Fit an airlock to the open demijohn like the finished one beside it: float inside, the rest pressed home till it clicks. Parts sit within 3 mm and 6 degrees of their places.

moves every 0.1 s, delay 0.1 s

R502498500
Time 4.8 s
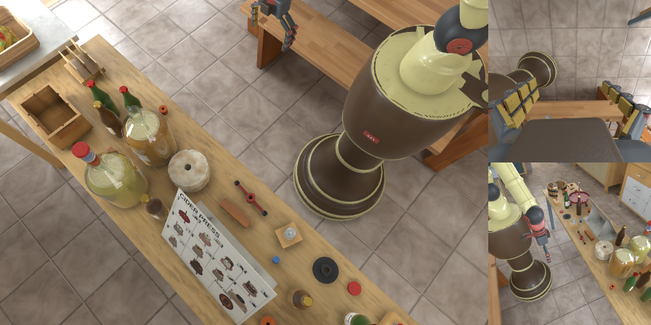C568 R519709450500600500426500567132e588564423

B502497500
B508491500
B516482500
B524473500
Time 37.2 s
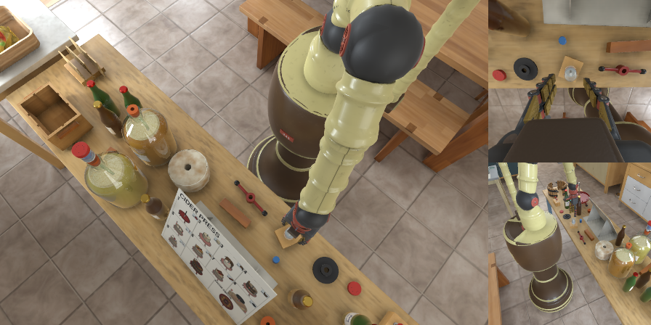C568 R537753292500600500426500567062e546588334

hold
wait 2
R498499502
hold
hold
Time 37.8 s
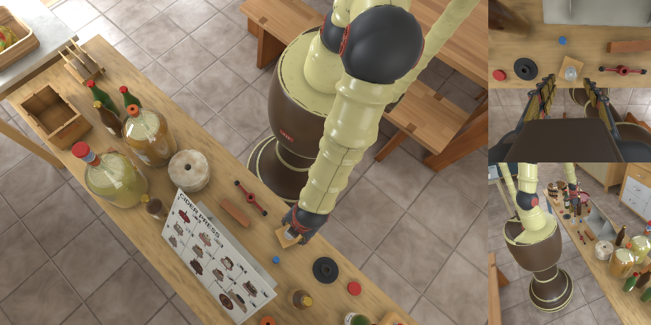C568 R536754292500600500426500567062e546588334

hold
R500503502500500500492
R500508501
R499515502
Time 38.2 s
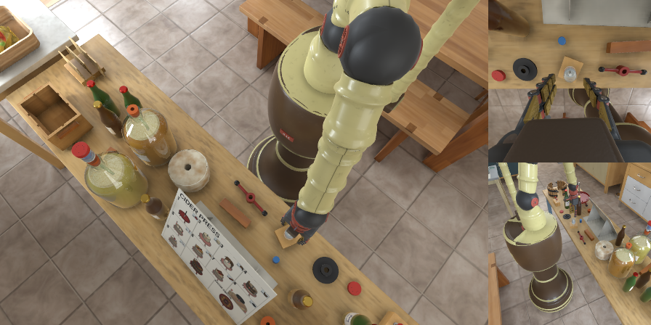C568 R536756292500600500426500567062e545590333

R499519501
R499524503
R500524502
R500523502
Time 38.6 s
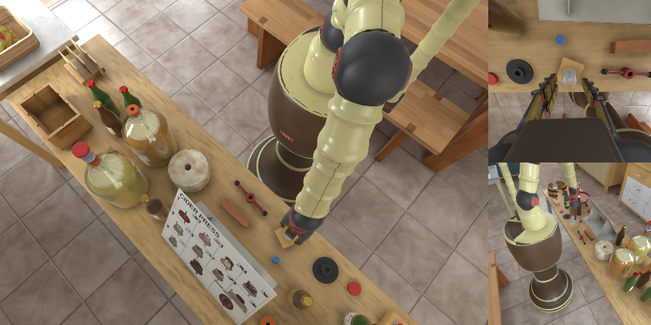C568 R536765292500600501426500567054e544597328

R501521502
R500517502
R500512502
R500505501
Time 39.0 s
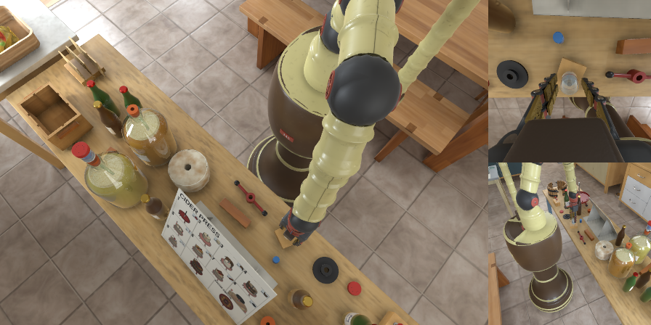C568 R536773293500600500426500567054e543604324

R500501502
hold
hold
hold
R499498500499500500460
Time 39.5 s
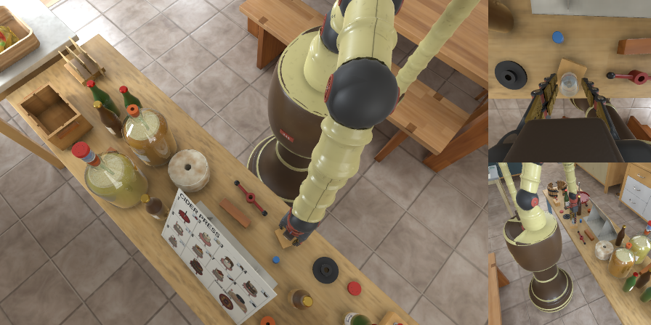C568 R536774293500600500426500567054e543604324

R499498500499500500460
R500498501500500500460
hold
R500499501500500500460
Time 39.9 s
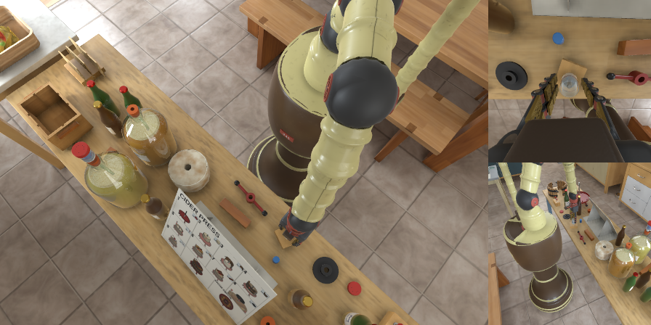C568 R536773293500600500426500567048e543604324

R500499501500500500460
R500498501500500500462
hold
hold
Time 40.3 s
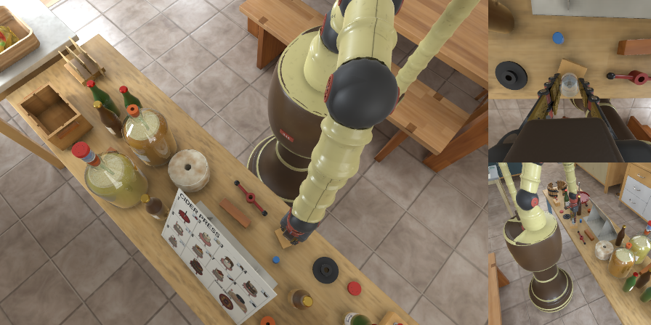C568 R536773292500600500426500567037e543604324

hold
R500493502
R500488502
R500480502
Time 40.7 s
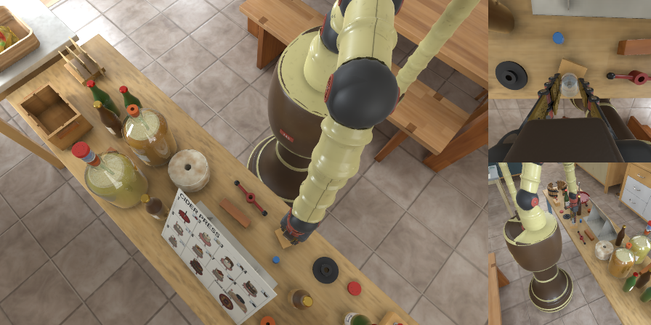C568 R536773293500600500426500567037e543604324

R501475502
R500467502
R500461502
R498453503
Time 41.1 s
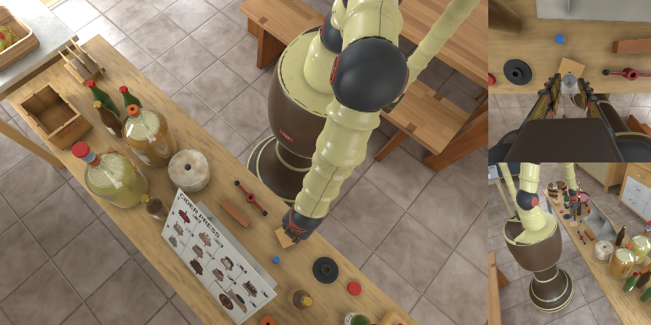C568 R536762293500600500426500567037e545593331

R495449506
R490448510
R485449514
R479453518
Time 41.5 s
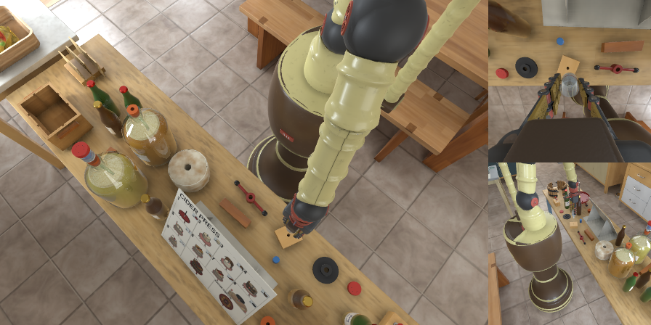C568 R534742295500600499426501567037e545577344

R474457521
R470461525
R467463527
R467465529501500501500
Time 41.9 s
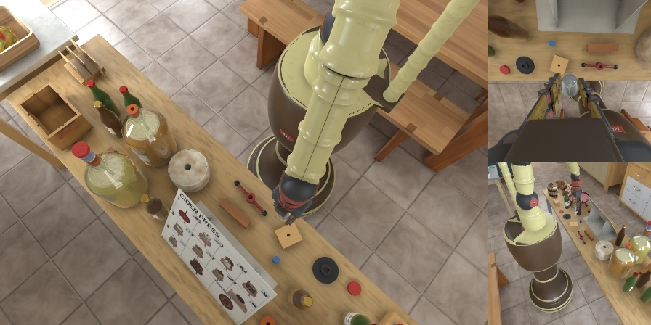C568 R523725304501600499426501567037e543566359

R468466530
R468466529
R467466528
R465467528
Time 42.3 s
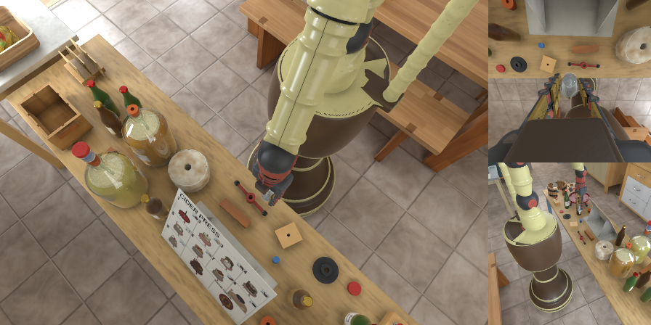C568 R510712315500600499426501567037e542559374

R464470529
R462473530
R460475529
R458480530
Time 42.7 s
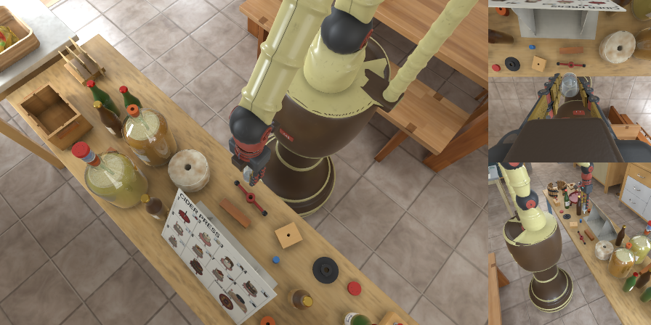C568 R496700327500600499426501567037e542555384

R456484529
R456487529
R456487528
R456488528
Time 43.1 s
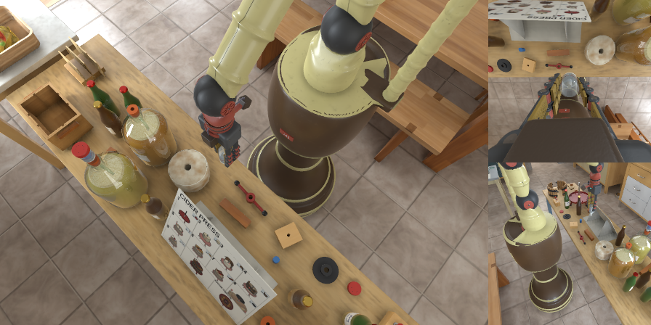C568 R478694338501600499426501567037e538554388

R456488527
R456488528
R456488529
R456488529
